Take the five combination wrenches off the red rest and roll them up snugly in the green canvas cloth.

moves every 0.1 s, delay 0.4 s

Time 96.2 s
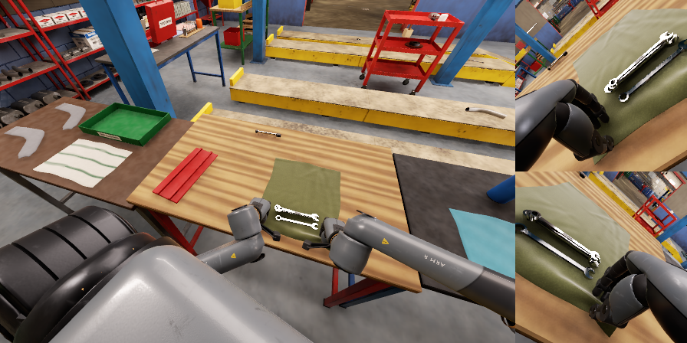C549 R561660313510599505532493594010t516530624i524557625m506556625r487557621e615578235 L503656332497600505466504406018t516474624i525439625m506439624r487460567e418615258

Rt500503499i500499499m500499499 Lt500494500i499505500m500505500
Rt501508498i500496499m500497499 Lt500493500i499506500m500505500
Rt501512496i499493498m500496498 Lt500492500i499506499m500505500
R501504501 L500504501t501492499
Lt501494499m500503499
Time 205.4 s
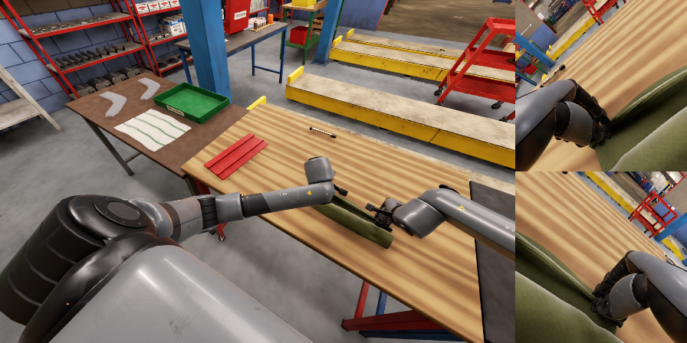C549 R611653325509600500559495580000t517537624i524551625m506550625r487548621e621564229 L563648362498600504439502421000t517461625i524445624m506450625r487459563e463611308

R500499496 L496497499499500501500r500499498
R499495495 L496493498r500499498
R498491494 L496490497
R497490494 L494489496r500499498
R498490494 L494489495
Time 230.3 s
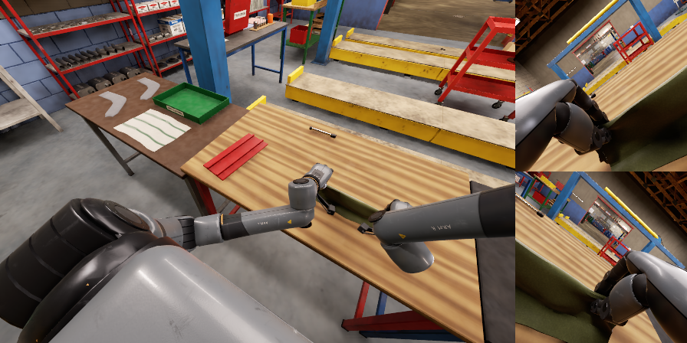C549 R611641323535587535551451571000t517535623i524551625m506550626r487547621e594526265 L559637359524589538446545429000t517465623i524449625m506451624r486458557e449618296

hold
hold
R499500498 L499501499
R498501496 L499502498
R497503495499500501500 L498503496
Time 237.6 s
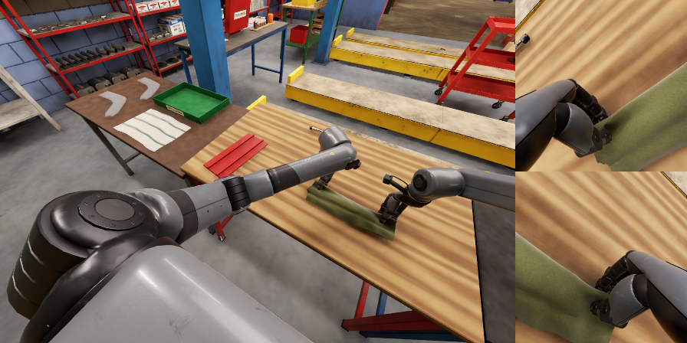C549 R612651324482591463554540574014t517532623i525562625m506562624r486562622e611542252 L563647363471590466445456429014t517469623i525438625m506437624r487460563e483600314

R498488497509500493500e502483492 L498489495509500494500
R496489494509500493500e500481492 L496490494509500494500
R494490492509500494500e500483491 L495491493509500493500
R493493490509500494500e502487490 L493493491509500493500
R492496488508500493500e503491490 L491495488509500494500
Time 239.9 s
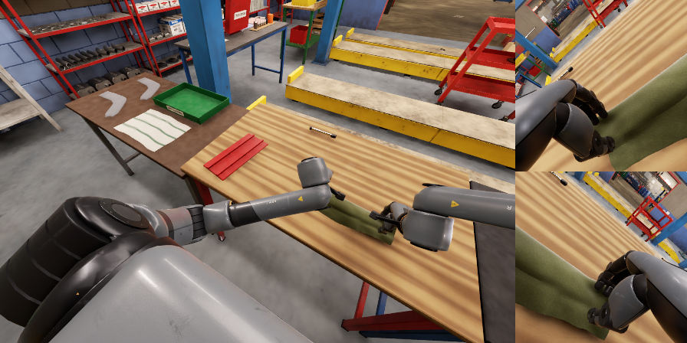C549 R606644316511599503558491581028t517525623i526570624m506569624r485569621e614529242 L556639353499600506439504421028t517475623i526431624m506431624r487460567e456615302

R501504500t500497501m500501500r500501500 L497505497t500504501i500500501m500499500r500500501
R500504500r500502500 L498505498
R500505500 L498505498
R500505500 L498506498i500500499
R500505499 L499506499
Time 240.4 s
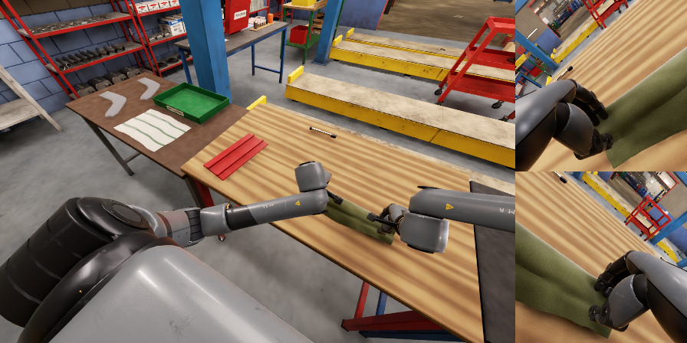C549 R606646315511599503559491580023t517528623i525568625m506567625r486566621e614530243 L554641351500600507439505421022t517471623i525432625m506433624r487460566e454615301

R500505499m500499500 L499506499
R500505500 L499505499
R500504500 L499505500
R500504499 L500506500
R500504499 L500505499i500500501
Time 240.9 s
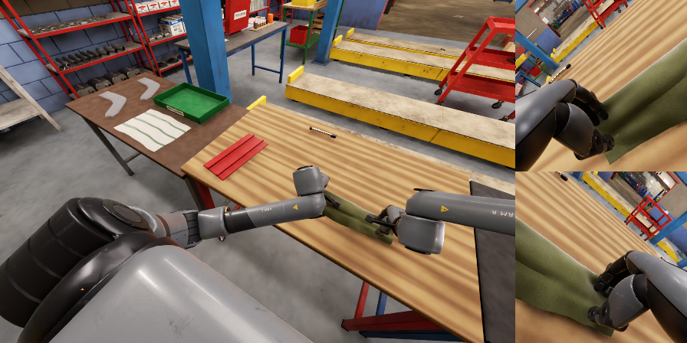C549 R606649315511599503559491580025t517526624i525568625m506568624r486568621e614532244 L553644350500600507439505421025t517474624i525433624m506432624r487460567e453616299

R500504500 L500504499
hold
L499502500500500500500
Rm500501500 Lm500500501
hold
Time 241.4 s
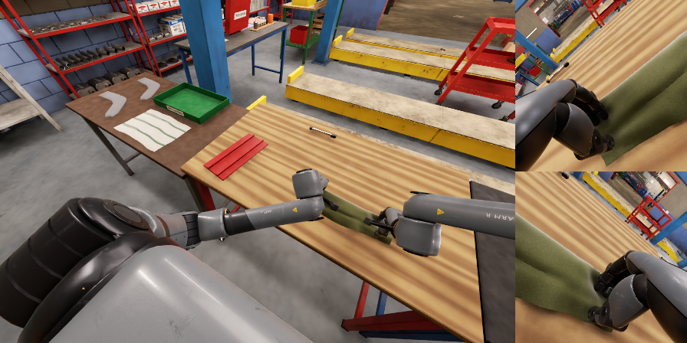C549 R606651315511599503559490580024t517526624i525567625m506567624r486568621e614534245 L553646350500600507439506421025t517474624i525432624m506432624r487460567e452617299

Rm500501501
hold
R500502500 L500503501
Li500500499
hold
hold
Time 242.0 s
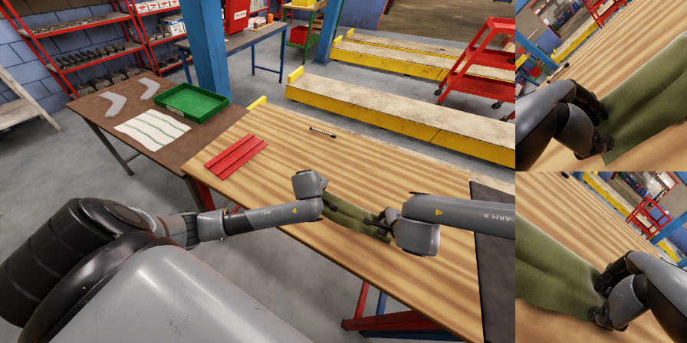C549 R606652315512599503559490580024t517526624i525567625m506567625r486568621e614535245 L553646350501600507439506421025t517474624i525433625m506433625r487460567e452617298

Li500499500
R501502500
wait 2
Rt500502500i500498500m500498500r500498500 Lt500498500i500500501m500502500
R500503500502500498500t500505500i500495500m500495500r500495500 L500503500502500499500t500495500i500503501m500505500
R500503500505500496500 L500503500505500497500m500505500
R500502501504500497500t500505500i500495500m500495500r500495500 L500503501504500497500t500495500i500505500m500505500
R501502501t500505500i500495500m500495500r500495500 L500502502t500496500i499506500m500505500
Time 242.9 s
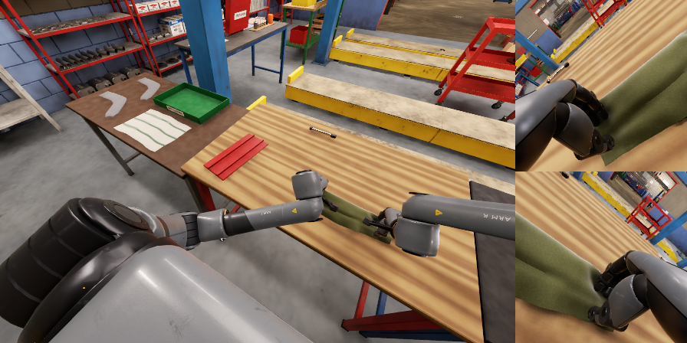C549 R606652315512599504559490580024t517526624i525567625m506567625r486568621e614535245 L553646350501600507439506421025t517474624i525432624m506433625r487460567e452617298

R502502502t500505500i500495500m500495500r500495500 L501502503t500496500i499506500m500506500
R503501503t500505500i499495500m500495500r500495500 L502502504t500496500i499506500m500506500
R503501503t500506500i499494500m500496501r500495500 L502502503t500496500i499506500m500506500
R503502503t500507499i499494499m500496500r500495500 L501502503t500495500i499506500m500506500
Rt500508499i499493499m500495500r500495500 Lt500495500i499507500m500506500
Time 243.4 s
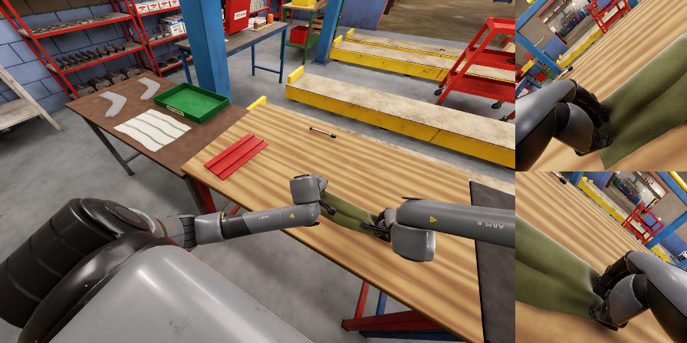C549 R607652316516598509558484579012t517532624i525561625m506560624r486561621e615537245 L554646350505599512440513421012t517467624i525438625m506439625r487460567e450617297

Rt500503499i499494499m500495500r500495500 L500503502t500495500i499507499m500506500
Rt500503499i499494499m500495500r500495500 L500503501t500494500
R501502500t500506498i500498499m500499499r500496500 Lt500494500i500504499
Rt501511497i500496498m500499499 Lt500496499m500503499
Rt501515496i500494498m500499499 Lt501491497i500505498m500504498r500500499
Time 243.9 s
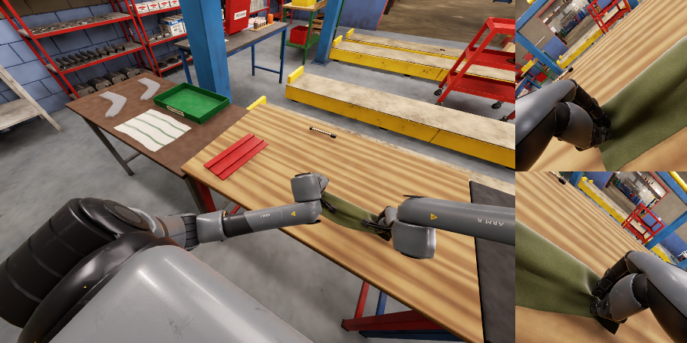C549 R607652317516598509558484580002t517535625i524554625m506554625r487553621e615537245 L555646352505599512440513421000t517462624i524447625m506448625r487460567e451617298

R501501500t502515496i499493498m500497499 Lt501487495i499508497m500506497r500500497
hold
Lr500500497
Rt502513496 Lr500500497
R501502500 Lt502488496r500500497
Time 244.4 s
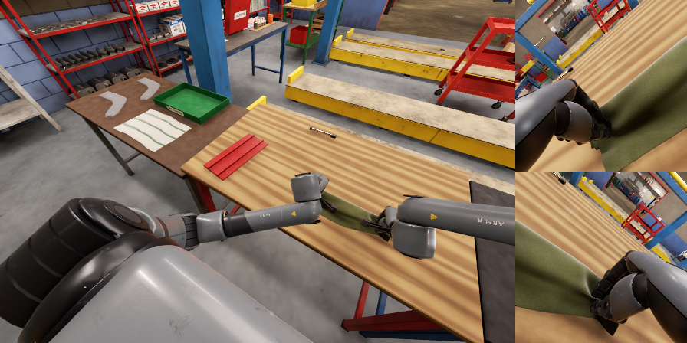C549 R607652317516598509558484579000t516536624i524553625m506552625r487548621e615536245 L555646352505599512440513421000t516459625i524450625m506453625r487460567e451617298

Lr500500497
Lr500500497
hold
L500500501500500500500r500499498
L500497501t501495498i500502499m500498499r500500501
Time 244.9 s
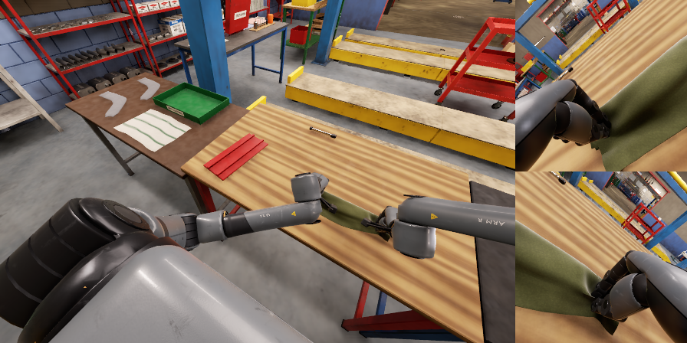C549 R607651317516598509558484579000t516537624i524553625m506552625r487548621e615536245 L555646352505599512440513421000t516458624i524450625m506453625r487459561e451617298

L499495501t501508499i501490501m500484502r500501505
L499492501t501516500i502480500m500480501r500500507
R501502500 L499489500501500500500t500520500i502484500m500480500r500500506
L499490499i501487499m500488499
L498493498501500499500r500500502
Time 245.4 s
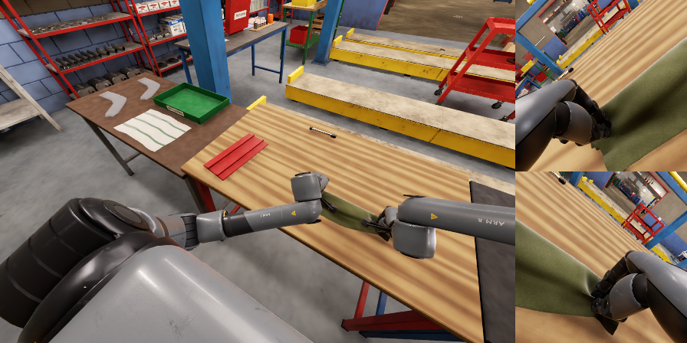C549 R607651317516598508558484580000t516537624i524553625m506552625r487548621e615536245 L554645352505599512440513421000t517458624i524448625m506451624r487459559e451617298

L498497496
L498500496501500500500i500499500
L498503497501500500500
L499506498501500499500
L500508499
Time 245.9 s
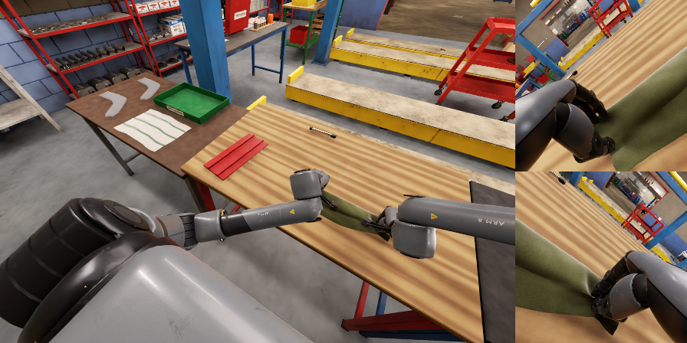C549 R607651317516598508558484579000t516537624i524553625m506552625r487548621e615536245 L553641351506599514440515422033t517478624i526428625m506428625r487460567e450617298

L500510499
L500509500
L501508500
L501506500
L500505500
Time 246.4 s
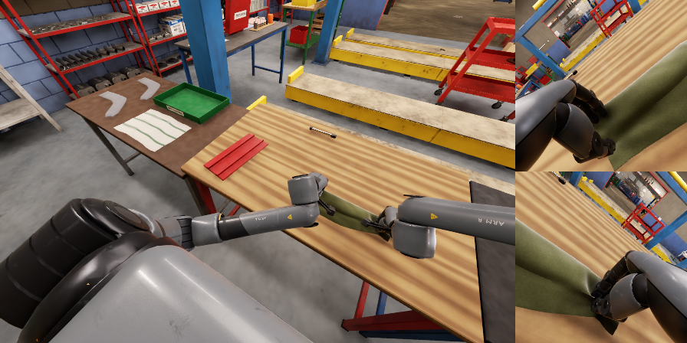C549 R608651317516598508558484579000t516537624i524553625m506552625r487548621e615536245 L553643350507599515440516422034t516479624i526428625m506428625r487460567e449618296

hold
hold
hold
L500502501
L501503501
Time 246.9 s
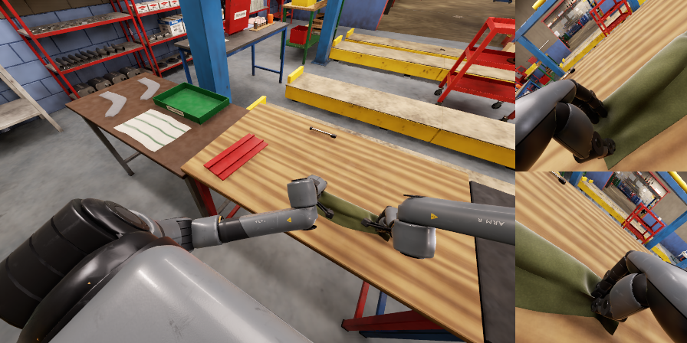C549 R607651317516598509558484579000t516537624i524553625m506552625r487548621e615536245 L553647349507599515440516422034t516479624i526428625m506428625r487460567e448618295

hold
hold
L500503501i500501500
hold
L500504501
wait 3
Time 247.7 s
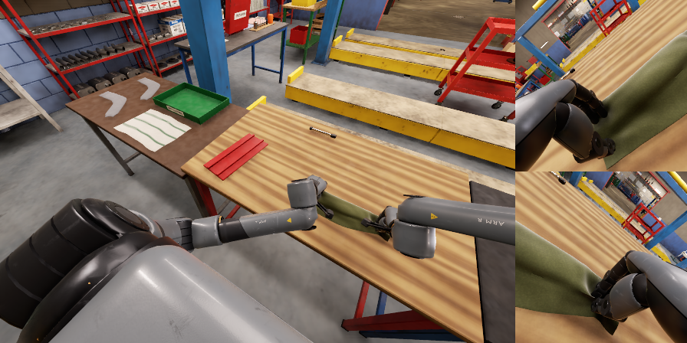C549 R608651318516598509558484579000t516537624i524553625m506552625r487548621e615536245 L553647350507599516440517422034t516479623i526428625m506428625r487460567e448618295

L500504501500499500500t500495500i500505500m500505500
L501504502502499499500
L502504503503500499500i500505500m500505500
L501504503504500498500t501496500i500505500m500505500
L501504504504500497500t501496500i500505500m500505500
L501504504505500497500t500496500i500505500m500505500
L502504504506500496500t500496500i500505500m500506500
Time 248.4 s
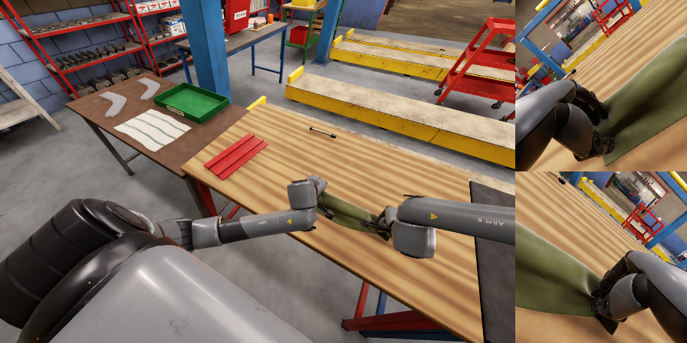C549 R608651318516598509558484579000t516537624i524553625m506552625r487548621e615536245 L553647350508598518440519422027t516475623i525432625m506432625r487460567e449618295

L502504504506500496500t500496500i500505500m500506500
L501504504505500496500t500496500i499505500m500506500
L501504503505500497500t500496500i499505500m500506500
L501504503504500498500t500496500i499506500m500506499
L501503502t500495500i499506500m500507499
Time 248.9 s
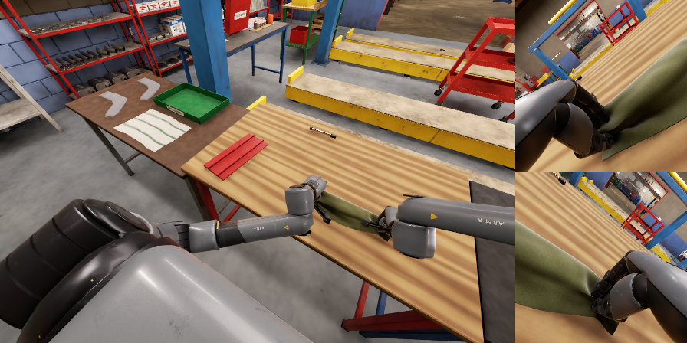C549 R608651318516598509558484579000t516537624i524553625m506552625r487548621e615536245 L554646351514595526442529424014t516471623i525439625m506440625r487460567e447619293

Lt500494500i499507499m500507499
L500504502t500496500i499507498m500507499
Lt501494499m500504498
Lt501489497i499507498m500506497r500500498
Lt502485496i499508497m500508496r500500497
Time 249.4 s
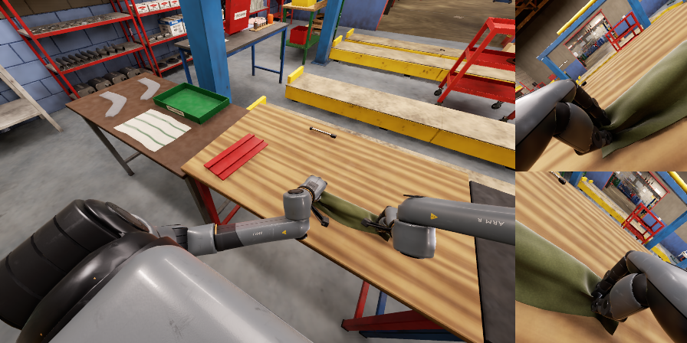C549 R608651318516598509558484579000t516537624i524553625m506552625r487548621e615536245 L554646352518593532443537427005t516467624i524446626m506446626r487460567e446620291

Lr500500497
Lr500500497
Lr500500497
Li499508497r500500497
Lr500500497
Lr500500497
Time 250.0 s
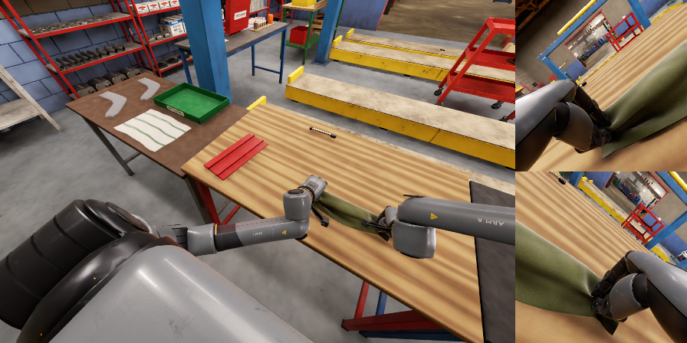C549 R608651318516598509558484579000t516537624i524553625m506552625r487548621e615536245 L554646352519593532443537427001t516466624i524449625m506448626r487459564e446620291

Rt502520493i499489495m500495497 Lt502480493i499511496m500511494r500499498e498497507
Rt504530487i499483492m500492495 L500504501t504470487i499517493m500515491e493489522
Rt505533484i498481491m500490495 Lt505466485i498519492m500517490r500499499e491481534
R501502501500500500500m500490495 Lr500499499e492477538
Lt505465484i498519491m500517490r500499498e495475538
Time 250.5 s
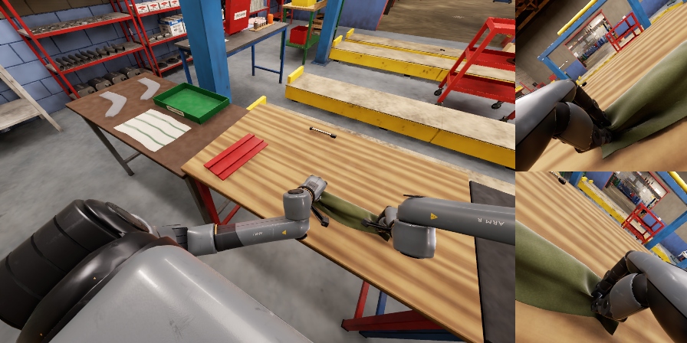C549 R608651318516598509558484579000t516537624i524553625m506552625r487548621e615536245 L554646352519593532443537427001t516466624i524448625m506448626r487459559e446620291

Le498473536
Le500471534
Le503471531
R502501500 L500502503498499501500e503479521
R502499500 L500501503e502490510
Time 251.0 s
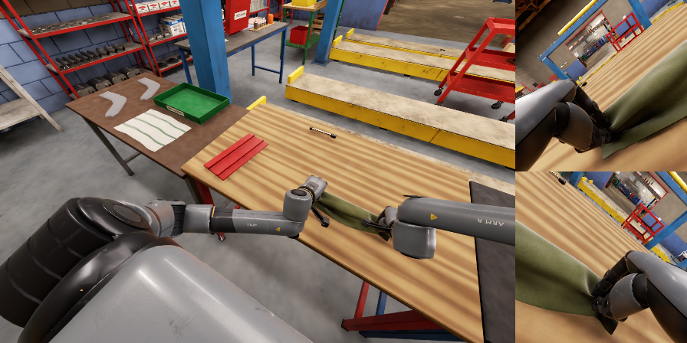C549 R608651318516598509558484579000t516539624i524553625m506552625r487548621e615537245 L555646351519593532443537427000t516466624i524450625m506450625r487458557e442610307

R502497501499500501500 L501498503497500502500e502494505
R502495502 L502495504495500503500
R503493504498500501500 L503492506494499504500
R503491504497500502500 L503490507493500505500
R503490506497500502500 L504490507493500506500
